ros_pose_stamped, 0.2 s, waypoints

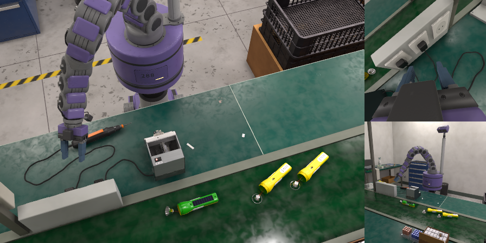R 533 -342 187, 64 -20 -74, -39 -91 -9, 58. Base. Camera 1201 -37 1385, -52 9 -85, 18 98 -1
pose: {position: {x: 0.5331, y: -0.3424, z: 0.1867}, orientation: {x: 0.911, y: -0.204, z: 0.358, w: 0.031}}
gripper: {position: 0.0577}
base: {forward: 0.0000, left: 0.0000, turn_left: 0.000}

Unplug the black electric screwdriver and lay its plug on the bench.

pose: {position: {x: 0.5394, y: -0.3546, z: 0.1773}, orientation: {x: 0.895, y: -0.151, z: 0.420, w: 0.014}}
